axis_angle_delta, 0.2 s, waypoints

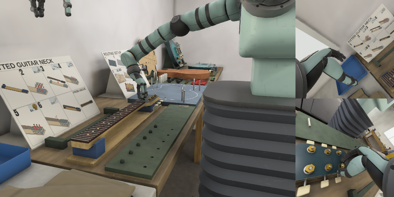R 485 -286 57, 0 1 -100, -72 69 1, 21, tips 13 23 104, 20 56 105, 5 56 106. L 502 255 389, 0 0 -100, -100 0 0, 70, tips 12 2 105, 18 -80 105, 3 -81 105. Base. Camera 77 774 329, 32 -92 -24, -94 -33 0

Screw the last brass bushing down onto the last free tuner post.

right position: 0.1 0.2 0.0; rotation: -0.14 -0.03 0.99 3.5; gripper: 1.2; thumb: -0.1 0.4 0.0; index: 0.0 -0.4 0.0; middle: 0.0 -0.6 0.0
left position: 0.0 0.0 0.0; thumb: 0.0 0.0 0.0; index: 0.0 0.0 0.0; middle: 0.0 0.0 0.0
base: 0.0 0.0 0.0
